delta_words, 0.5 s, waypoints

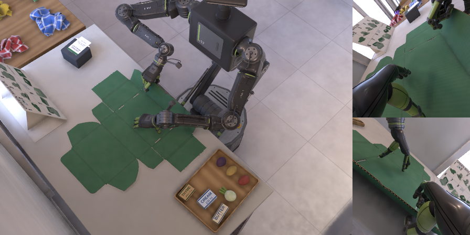R -110 1674 1141, -13 98 -16, -61 -21 -76, 29, tips 16 17 107, 16 77 107, 6 43 74, -10 40 66, -21 39 59. L -117 1696 924, -2 100 1, 89 2 -45, 96, tips 15 12 123, 21 -106 124, 4 -106 125, -13 -107 122, -28 -104 102. Base. Camera 2506, 1 87 50, 100 -1 0

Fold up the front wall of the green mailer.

R right 0 close 1t500500499m500500499r500500500l501500501 L left 4 away 4 cw 17 close 1t500500500i500500500m500501500 B500500500
